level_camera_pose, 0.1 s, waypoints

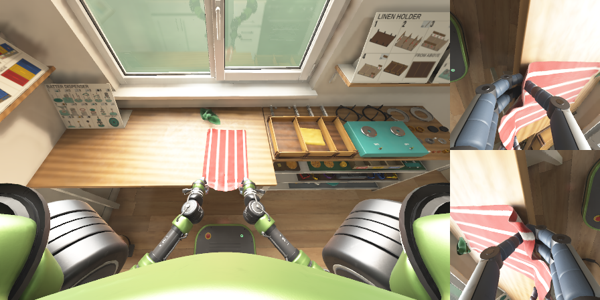R 100 817 282, -12 86 50, -10 49 -87, 0, tips 0 -5 147, 12 8 148, -12 7 148. L -110 816 283, 13 86 49, -8 -49 87, 0, tips 0 6 147, 12 -12 148, -12 -10 149. Base. Head 0 58. Camera 1636, 0 85 53, 100 0 0
R525704320488586550490549413000t500500500i500500500m500500500 L472704321513586549492451587000t500500500i500500500m500500500 B500500500 E500500

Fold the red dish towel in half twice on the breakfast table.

R525700323487588546491545411000t500531479i500474486m500475486 L473700323513588546492455589000t500486493i500512495m500513495 E501500
